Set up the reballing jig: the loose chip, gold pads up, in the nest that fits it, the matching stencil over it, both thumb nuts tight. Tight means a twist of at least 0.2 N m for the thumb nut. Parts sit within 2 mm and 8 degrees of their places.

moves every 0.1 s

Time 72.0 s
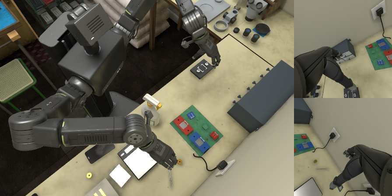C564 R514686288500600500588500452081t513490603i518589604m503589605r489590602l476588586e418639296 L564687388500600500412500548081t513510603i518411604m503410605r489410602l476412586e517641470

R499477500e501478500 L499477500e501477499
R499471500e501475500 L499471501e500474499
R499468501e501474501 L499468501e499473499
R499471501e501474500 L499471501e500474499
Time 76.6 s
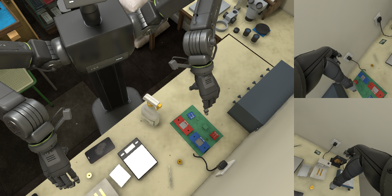C564 R446654273500600500544500410081t513490603i518589604m503589605r489590602l476588586e372606336 L544654325500600500456500590062t513510603i514411604m505461573r491465574l482463577e553608420

Lr501505474l501514465
Lr500500492l500501484
Lm500500498r500499496l501500496
L501500502m500500499r500500498l501500498
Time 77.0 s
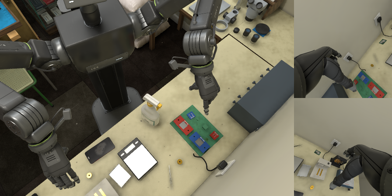C564 R446654273500600500544500410081t513490603i518589604m503589605r489590602l476588586e372606336 L544654325500600500456500590061t513511603i513411604m505463563r491466557l482468552e553608420

L508503505500501498500
L521510511501503496500
L537520520502505493500
L550532529503507490500
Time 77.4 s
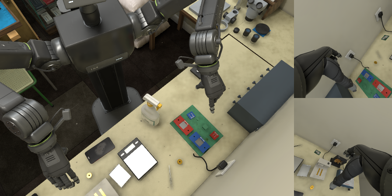C564 R445654273500600500544500410081t513490603i518589604m503589605r489590602l476588586e372606336 L550657328504600501459501591061t513511603i513411604m505463562r492466556l482468550e556611424

L558545538505510487500
L557559544507514485500e530553539
L549572546508518485500
L538583545507520486500
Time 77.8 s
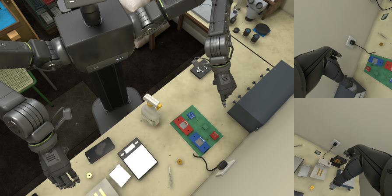C564 R446654274500600500544500410081t513490603i518589604m503589605r489590602l476588586e372606336 L573680344523597506477500597061t513511603i513411604m505463562r492466556l482468550e566628437

L526591541505514491500
L515598535502503498500
L502602527499493504500e502593523
L487600518497488507500e494590515
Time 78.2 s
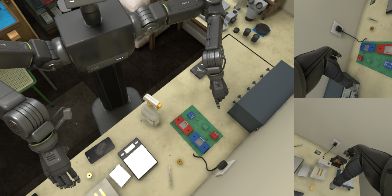C564 R446654274500600500544500410081t513490603i518589604m503589605r489590602l476588586e372606336 L578709355526596506482498598061t513511603i513411604m505463562r492466556l482468550e571660449

L475594510495484510500
L468583504494478513500e483576501
L468571500493474515500e482564496
L473555498493475513500e484548494
